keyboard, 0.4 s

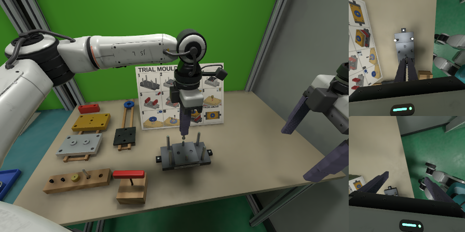R 304 286 213, 0 100 0, -22 0 -98, 128. L 32 341 335, -1 100 -1, 21 -1 -98, 7. Base. Camera 507, 0 64 77, 100 0 0

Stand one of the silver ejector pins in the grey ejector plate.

L> d29 f34 w9 e3 x7
